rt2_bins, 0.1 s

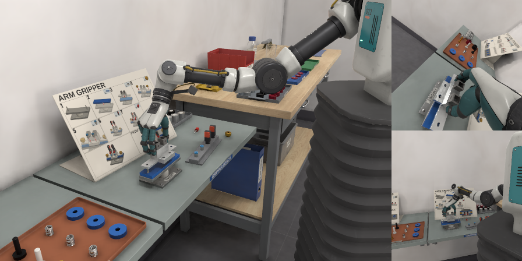R 617 -114 111, -3 1 -100, 50 87 0, 60, tips 15 8 125, 24 83 126, 6 83 125, -10 42 56, -22 42 51. Base. Camera 502 845 591, 0 -91 -41, -100 1 -1

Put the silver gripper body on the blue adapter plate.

0 128 128 127 128 128 128 135 128 128 128 128 128 128 128 128 128 128 128 128 128 128 128 128 128 128
